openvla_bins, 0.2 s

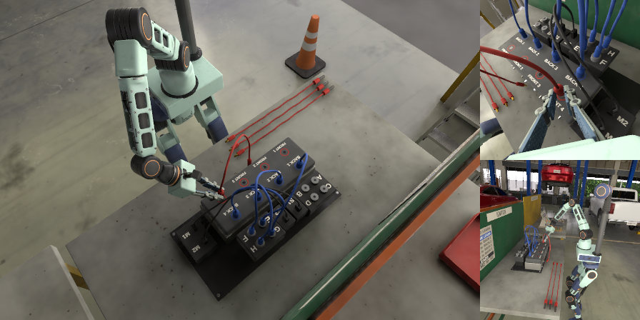R -79 109 1066, 63 34 70, 9 86 -50, 20. Base. Camera 1161, -1 -50 -87

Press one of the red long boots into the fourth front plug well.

128 130 131 128 128 128 19 128 128 128
